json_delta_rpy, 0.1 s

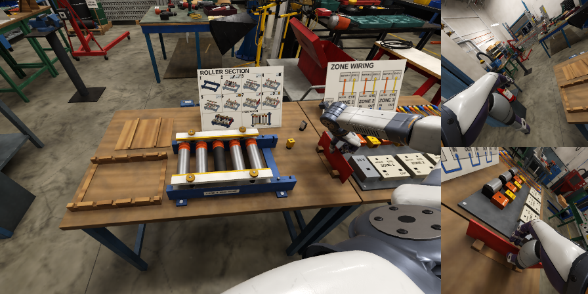R 373 -707 81, 0 0 -100, -38 -93 0, 23, tips 15 28 124, 23 66 125, 6 66 125, -10 40 66, -21 39 60. L 441 395 484, 42 0 -91, -91 0 -42, 96, tips 15 12 123, 21 -106 124, 4 -106 125, -13 -107 122, -28 -104 102. Base. Camera 121 -37 657, 61 -31 -72, -45 -89 0

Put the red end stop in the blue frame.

{}
